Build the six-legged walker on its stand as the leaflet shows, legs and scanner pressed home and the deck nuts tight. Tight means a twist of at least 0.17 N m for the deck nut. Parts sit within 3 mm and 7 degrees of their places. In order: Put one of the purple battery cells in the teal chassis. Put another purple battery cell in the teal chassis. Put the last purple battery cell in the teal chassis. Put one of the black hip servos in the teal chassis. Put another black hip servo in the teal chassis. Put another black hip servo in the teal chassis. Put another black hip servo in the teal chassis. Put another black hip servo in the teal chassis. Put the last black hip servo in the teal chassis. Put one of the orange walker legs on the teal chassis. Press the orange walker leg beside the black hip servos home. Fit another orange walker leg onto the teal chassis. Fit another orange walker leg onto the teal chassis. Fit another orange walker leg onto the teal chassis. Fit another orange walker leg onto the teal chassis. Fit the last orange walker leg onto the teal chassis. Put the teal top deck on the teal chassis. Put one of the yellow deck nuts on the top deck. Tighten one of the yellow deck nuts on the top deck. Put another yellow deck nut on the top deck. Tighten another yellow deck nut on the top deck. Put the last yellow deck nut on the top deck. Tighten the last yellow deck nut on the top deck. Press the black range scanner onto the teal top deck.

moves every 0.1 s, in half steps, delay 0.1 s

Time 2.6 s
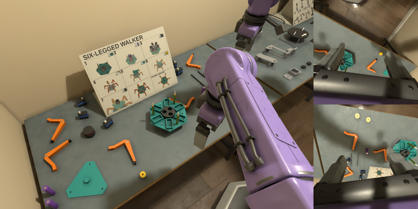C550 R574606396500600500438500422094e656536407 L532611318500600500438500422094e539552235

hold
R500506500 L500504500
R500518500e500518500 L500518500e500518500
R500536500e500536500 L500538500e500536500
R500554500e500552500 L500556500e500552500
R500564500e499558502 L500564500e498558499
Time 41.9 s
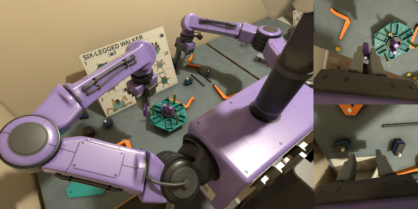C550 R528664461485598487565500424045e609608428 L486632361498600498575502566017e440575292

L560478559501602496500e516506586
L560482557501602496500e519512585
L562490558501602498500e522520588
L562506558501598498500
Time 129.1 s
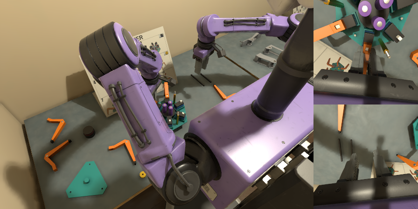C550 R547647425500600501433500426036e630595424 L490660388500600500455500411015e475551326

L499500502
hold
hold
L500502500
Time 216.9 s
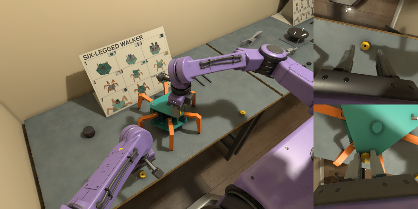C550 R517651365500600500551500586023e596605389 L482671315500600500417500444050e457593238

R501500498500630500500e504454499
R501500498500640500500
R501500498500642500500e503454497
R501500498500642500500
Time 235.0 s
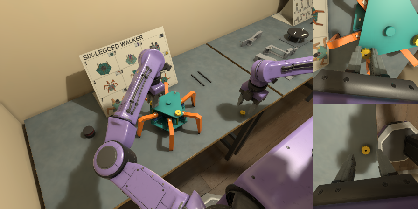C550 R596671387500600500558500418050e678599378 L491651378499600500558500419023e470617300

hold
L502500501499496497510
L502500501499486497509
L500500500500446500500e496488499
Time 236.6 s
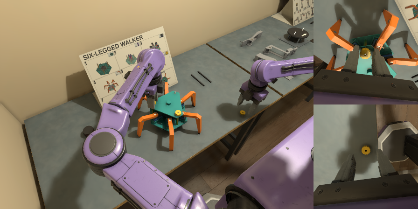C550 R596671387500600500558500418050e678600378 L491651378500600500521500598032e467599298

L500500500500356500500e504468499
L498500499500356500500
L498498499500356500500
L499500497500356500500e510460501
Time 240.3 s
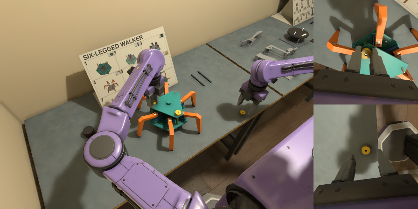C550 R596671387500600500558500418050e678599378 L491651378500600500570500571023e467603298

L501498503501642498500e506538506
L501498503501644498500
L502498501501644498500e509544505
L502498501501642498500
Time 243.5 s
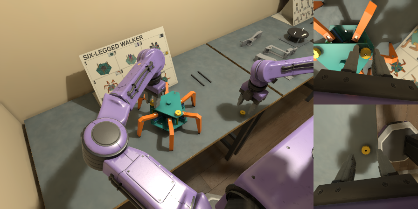C550 R596671387500600500558500418050e678599378 L491651378500600500415500552032e469588298

L500500500500358500500
L500500500500356500500e518460502
L500498500500356500500
L501498498500356500500e522460504
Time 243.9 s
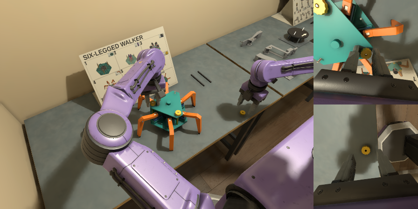C550 R596671387500600500558500418050e678600378 L491651378500600500405500469032e472582298

L498498499500364500500
L500500500500404500500
hold
L500500500
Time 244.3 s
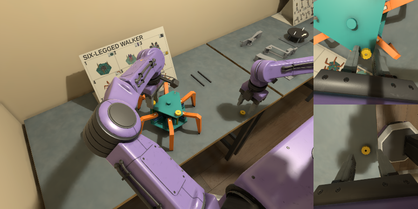C550 R596671387500600500558500418050e678600378 L491651378500600500456500410032e476575299

hold
L500500500500500500500
hold
hold
L501500498500504500477
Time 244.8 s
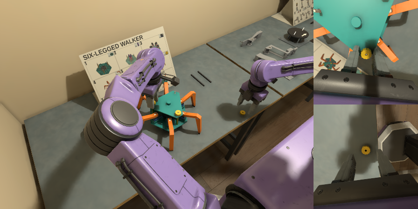C550 R596671387500600500558500418050e678600378 L491651378500600500461500408032e477574299

L501500498500514500500e492508497
L500500500500554500500
L500498500500598500500e478532496
L500498500501630498500
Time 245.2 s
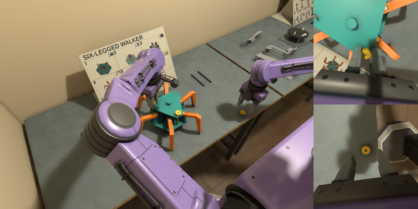C550 R596671387500600500558500418050e678600378 L491651378500600500446500416023e476575299

L500498500501640498500e476544496
L500498500501642498500
L500498500501642498500e480546497
L502498501501642498500
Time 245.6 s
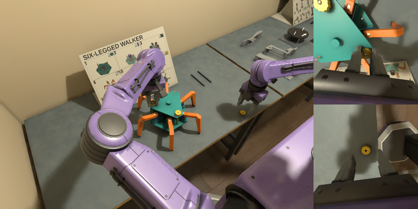C550 R596671387500600500558500418050e678600378 L491651378500600500401500484023e472582298

L502498501501642498500e485544501
L502498501501642498500
L502498501499644497500e489546500
L502498501499644497500
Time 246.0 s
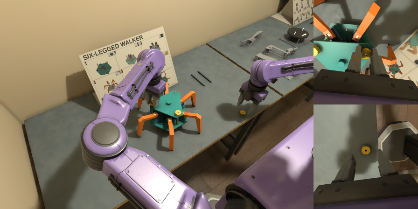C550 R596671387500600500558500418050e678599378 L491651378500600500423499564023e469589297

L500498500499642497500e493544502
L500498500501642498500
L500498500501642498500e496540501
L502498501500644500500
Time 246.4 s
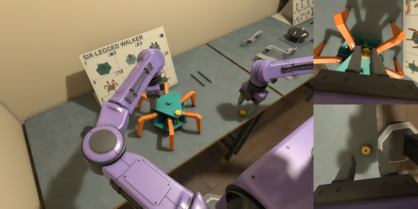C550 R596671387500600500558500418050e678600378 L491651378500600500499500600023e468596298

L502498501500642500500e500542506
L502498501500642500500
L500498500501642498500e501542503
L500498500501644498500
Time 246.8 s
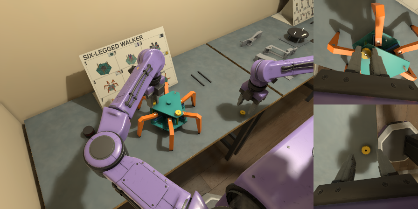C550 R596671387500600500558500418050e678599378 L491651378500600500575500566023e467603298

L502498501501644498500e506542506
L502498501500642500500
L502498501500642500500e510542508
L502498501501642498500
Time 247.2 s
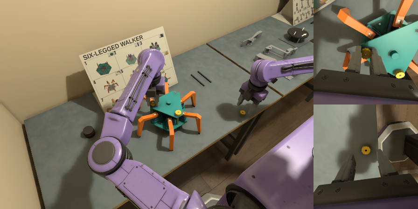C550 R596671387500600500558500418050e678599378 L491651378500600500599500486023e468610299

L502498501501636498500
L502498501501596498500e508524507
hold
L502498501500514500500
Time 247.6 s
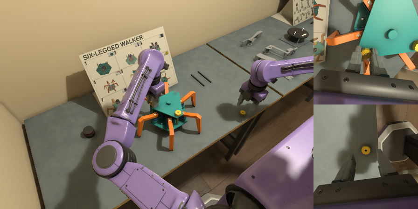C550 R596671387500600500558500418050e678599378 L491651378500600500565500424023e469616300

hold
hold
L502498501500496500510
L502498501500486500509
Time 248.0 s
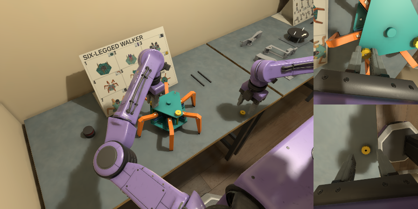C550 R596671387500600500558500418050e678600378 L491651378500600500563500423024e470617300

L500498500500446500500
L500500500500402500500e493476495
L498500499500370500500
L500500500500358500500e493468495
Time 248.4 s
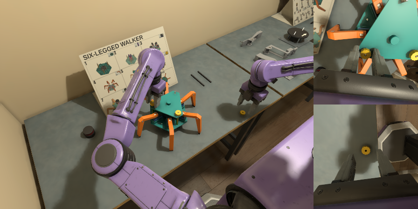C550 R596671387500600500558500418050e678600378 L491651378500600500587500451032e469614300

L498500499500356500500
L500500500500356500500
L500500500500356500500e493462495
L500498500500356500500
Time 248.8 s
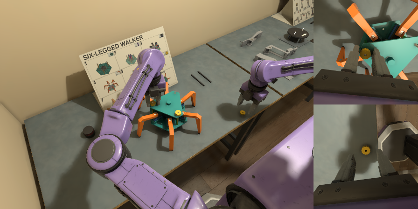C550 R596671387500600500558500418050e678599378 L491651378500600500594500534032e468607299

L501498498500358500500e498466495
L498498499500358500500
L500500500500356500500e502464501
L500500500500356500500
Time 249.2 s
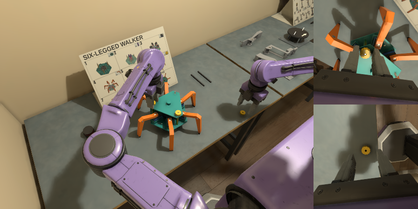C550 R596671387500600500558500418050e678600378 L491651378500600500535500594032e467601298

L500500500500356500500e504462499
L501500498500358500500
L500498500498356499500e508464501
L500498500498356499500
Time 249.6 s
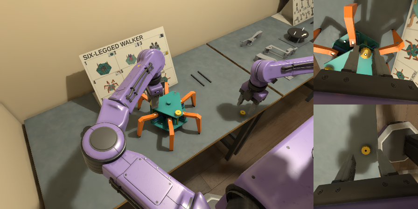C550 R596671387500600500558500418050e678599378 L491651378500600501451500587032e468594297

L498500499500356500500e511462504
L498500499499356502500
L501500498499356502500e515460501
L500498500500356500500
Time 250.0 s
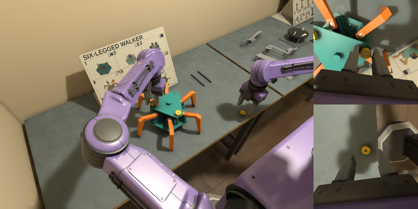C550 R596671387500600500558500418050e678599378 L491651378500600500402500519032e470587298

L500498500500358500500e516464502
L500498500500358500500
L501500498500356500500e520462503
L500500500500364500500
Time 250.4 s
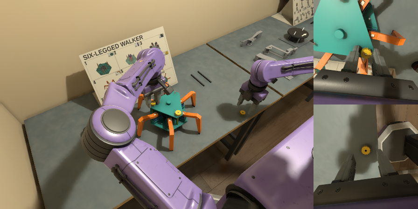C550 R596671387500600500558500418050e678600378 L491651378500600500422500437032e473580298

L500500500500404500500
hold
L500498500500486500500
hold
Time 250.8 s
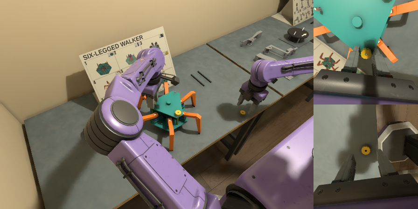C550 R596671387500600500558500418050e678599378 L491651378500600499465500407032e477574299

hold
L501500498500504500477
L500500500500514500500
L500500500500554500500e486520497
L500500500500598500500
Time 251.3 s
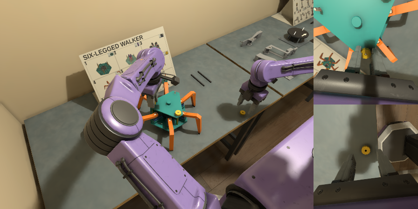C550 R596671387500600500558500418050e678599378 L491651378500600499463500407023e476574299

L500500500501630498500e474542495
L500500500501640498500
L500500500501642498500e476548496
L500500500501642498500
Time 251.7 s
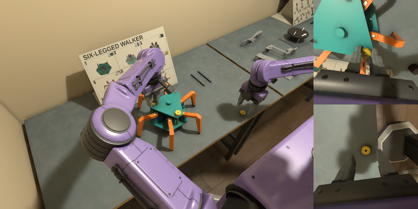C550 R596671387500600500558500418050e678599378 L491651378500600499413499450023e473580298

L500500500501642498500e482544498
L502500501501642498500e485546501
L502500501499642497500
L502500501499644497500e489544500
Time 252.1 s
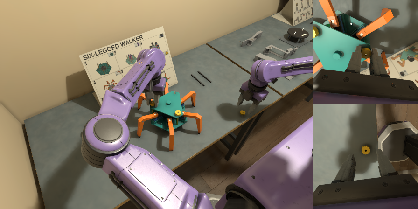C550 R596671387500600500558500418050e678600378 L491651378499600500406499533023e470587298

L502500501499644497500
L502500501499642497500e493542502
L502500501499642497500
L502500501499642497500e497540503
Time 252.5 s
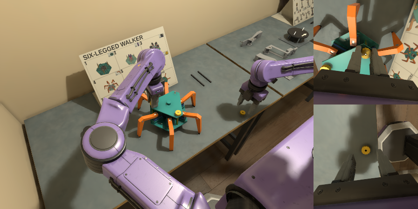C550 R596671387500600500558500418050e678599378 L491651378499600500464500593023e468594298

L502500501499644497500
L502500501498642499500e499542502
L502500501498642499500
Re500500500 L502500501500642500500e502544505
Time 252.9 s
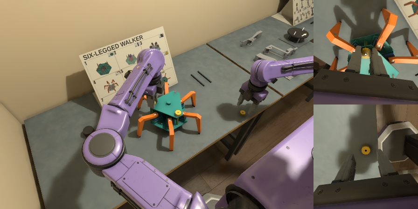C550 R596671387500600500558500418050e678600378 L491651378500600500547500588023e467601298

L502500501500644500500
L502500501500644500500e506544506
L502500501500644500500
L502500501501642498500e509540510
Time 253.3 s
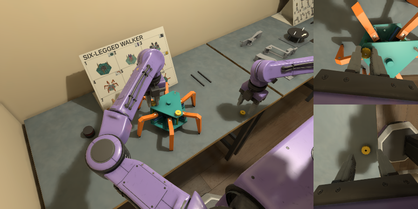C550 R596671387500600500558500418050e678600378 L491651378500600500598500522023e468608299

L502500501499642497500
L502500501498634499500e512536508
L502500501500596500500
hold
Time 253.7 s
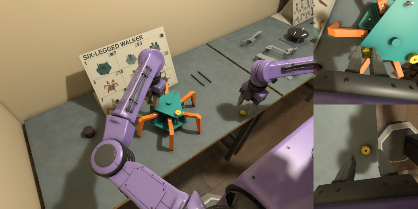C550 R596671387500600500558500418050e678599378 L491651378500600500581500441023e469614299

hold
hold
hold
L502500501498498499510
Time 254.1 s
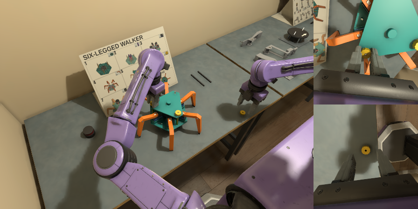C550 R596671387500600500558500418050e678599378 L491651378500600500567500425023e470616300

L502500501500488500509
L502500501500448500500
L500500500500404500500e493478495
L498498499500372500500
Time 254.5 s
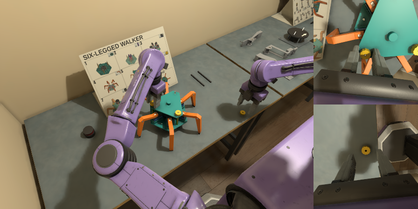C550 R596671387500600500558500418050e678599378 L492651378500600500578500437032e470615300

L498498499500360500500e492468493
L498498499500358500500
L500500500500360500500
L500500500500360500500e494462498
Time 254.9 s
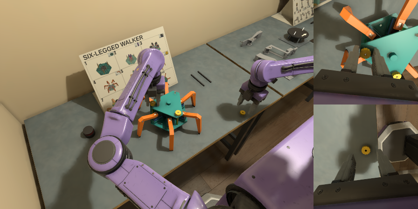C550 R596671387500600500558500418050e678599378 L491651378500600500599500515032e468609299

L500500500500360500500
L500498500500358500500e499464497
L498498499499358502500
L500498500499360502500e501464496
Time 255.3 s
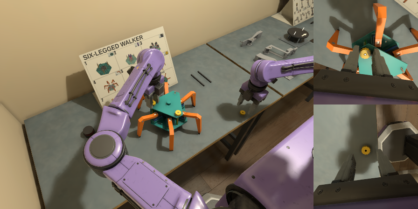C550 R596671387500600500558500418050e678599378 L491651378500600500554500584032e467602298

L500500500499360502500
L500500500500360500500e503470499
L500500500500358500500
L498500499500358500500e505464498
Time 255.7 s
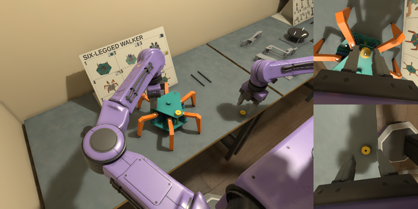C550 R596671387500600500558500418050e678599378 L491651378500600500472500596032e468596298

L500498500499360502500
L501498498499360502500e511460500
L500498500499360502500
L501500498500360500500e513464500
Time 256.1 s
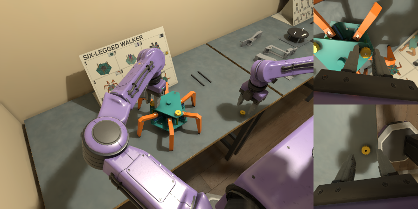C550 R596671387500600500558500418050e678599378 L491651378499600500409500542032e469589298

L498500499500360500500
L498500499500358500500e515464501
L500498500500366500500
L500498500500406500500
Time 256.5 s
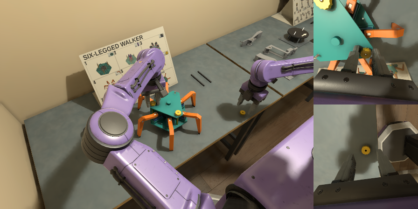C550 R596671387500600500558500418050e678599378 L491651378500600499408500460032e472582298

L500498500500452500500
hold
hold
hold
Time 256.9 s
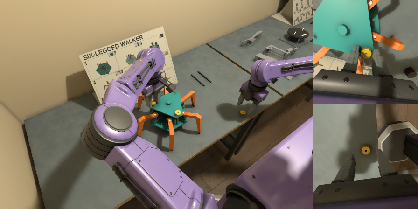C550 R596671387500600500558500418050e678599378 L491651378500600499425500433032e474578298

L500500500500504500477
L501500498500514500500
L500500500500552500500e490520499
L500500500500594500500
L500500500500624500500e482540498
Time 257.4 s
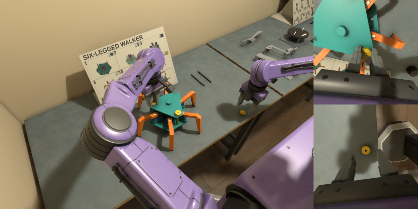C550 R596671387500600500558500418050e678599378 L491651378500600499419500441023e473579298

L500500500501634498500
L500500500501636498500e482542496
L500500500501636498500
L500500500501636498500e485546499
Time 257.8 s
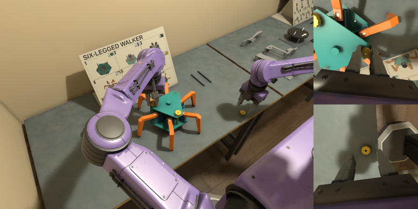C550 R596671387500600500558500418050e678599378 L491651378499600500401499514023e470585298

L500500500501636498500
L500500500499636497500e490544499
L500500500499636497500
L500500500499634497500e495540502
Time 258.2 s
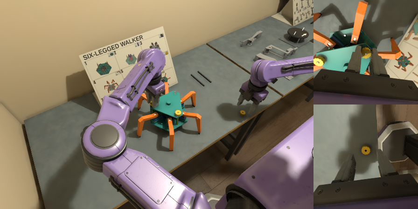C550 R596671387500600500558500418050e678599378 L491651378499600500443499582023e468592298

L500500500499634497500
L500500500499636497500e497540501
L500500500498636499500
L499500502500636500500e501538504
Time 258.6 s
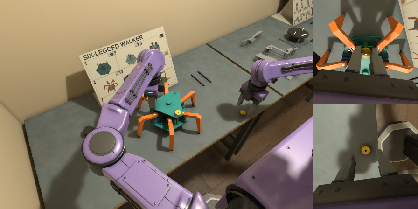C550 R596671387500600500558500418050e678600378 L491651378500600500520500598023e467599298

L499500502500636500500
L499500502500636500500e504540506
L499500502500636500500
L501500503501636498500e506540506
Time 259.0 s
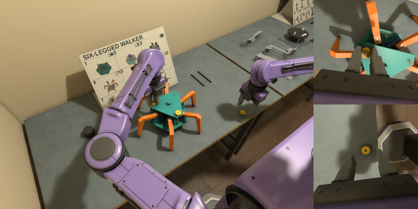C550 R596671387500600500558500418050e678600378 L491651378500600500586500552023e467605298

L501500503501630498500
L501500503500592500500
L501500503500548500500
hold
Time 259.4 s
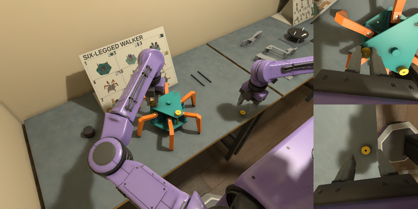C550 R596671387500600500558500418050e678599378 L491651378500600500598500480023e468611299

hold
hold
L500500500500500500500
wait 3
L500500500
